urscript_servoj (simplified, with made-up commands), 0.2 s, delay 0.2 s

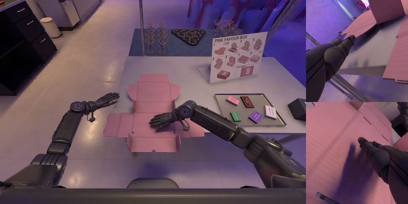R joints 34 36 -61 96 68 -58 -43, 429 -71 774, 1 -5 -100, 9 100 -5, 25, tips 47 87 63, 22 120 81, 4 130 84, -15 122 82, -33 103 72. L joints 19 27 -7 63 90 -52 -78, 572 269 774, 30 -31 -90, -65 63 -43, 24, tips 46 -87 62, 23 -120 81, 3 -129 86, -15 -122 82, -34 -103 71. Torso joints 752. Base. Head 0 53. Camera 125 1 1414, 60 0 -80, 0 -100 0
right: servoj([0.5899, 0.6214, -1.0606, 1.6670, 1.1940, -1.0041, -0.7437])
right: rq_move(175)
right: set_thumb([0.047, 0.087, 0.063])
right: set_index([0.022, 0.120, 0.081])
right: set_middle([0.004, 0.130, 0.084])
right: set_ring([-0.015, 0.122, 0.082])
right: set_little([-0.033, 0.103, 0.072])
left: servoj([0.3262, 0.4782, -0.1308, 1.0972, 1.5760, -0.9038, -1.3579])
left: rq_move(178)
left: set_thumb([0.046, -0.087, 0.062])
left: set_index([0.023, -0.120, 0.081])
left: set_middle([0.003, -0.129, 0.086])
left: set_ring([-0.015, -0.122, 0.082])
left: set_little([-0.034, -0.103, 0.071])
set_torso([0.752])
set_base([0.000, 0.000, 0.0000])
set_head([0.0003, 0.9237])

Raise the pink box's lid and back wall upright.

right: servoj([0.6040, 0.6064, -1.0829, 1.6497, 1.1565, -1.0398, -0.7127])
right: rq_move(222)
right: set_index([0.022, 0.121, 0.081])
right: set_middle([0.004, 0.103, 0.105])
right: set_ring([-0.014, 0.122, 0.082])
left: servoj([0.6467, 0.2812, -0.1170, 0.5112, 1.6168, -0.8594, -1.7131])
left: rq_move(176)
left: set_thumb([0.046, -0.088, 0.063])
